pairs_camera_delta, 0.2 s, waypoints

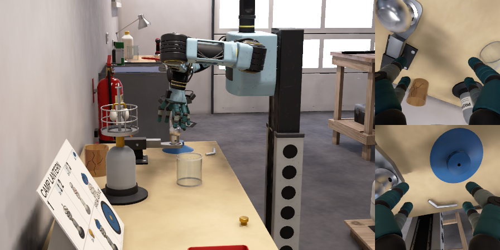R -23 0 2226, 11 98 19, 17 -20 96, 86, tips 19 -51 131, 19 51 131, -19 51 131, -19 -51 131. L -64 -10 2014, -20 97 13, 59 22 -78, 93, tips 19 55 131, 19 -54 131, -19 -55 132, -19 55 131. Base. Camera 614, 0 -98 -22

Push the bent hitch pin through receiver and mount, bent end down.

R: position x=+39 y=+21 z=-15 rotation rx=+0.1 ry=-15.5 rz=-1.2 grip=+1 thumb thumb_x=+0 thumb_y=+0 thumb_z=+0 index index_x=+0 index_y=+0 index_z=+0 middle middle_x=+0 middle_y=+0 middle_z=+0 ring ring_x=+0 ring_y=-1 ring_z=+0 | L: position x=-3 y=+7 z=-6 rotation rx=-1.5 ry=+13.0 rz=+5.3 grip=+5 thumb thumb_x=+0 thumb_y=+2 thumb_z=+0 index index_x=+0 index_y=-2 index_z=+0 middle middle_x=+0 middle_y=-3 middle_z=+0 ring ring_x=+0 ring_y=+3 ring_z=+0 | base forward=+1 left=+0 turn_left=+0.0
